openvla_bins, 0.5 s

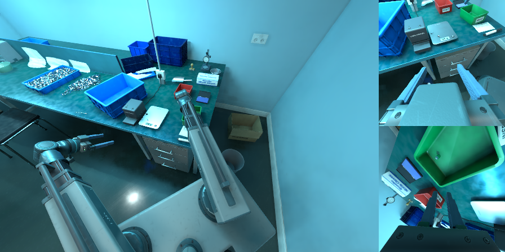R -33 -168 955, 3 1 100, -78 62 2, 22. L -473 75 718, 40 -11 91, 85 41 -32, 80. Camera 763, 0 -62 -78

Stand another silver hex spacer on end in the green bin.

93 125 122 139 122 42 71 128 128 128 128 128 128 255
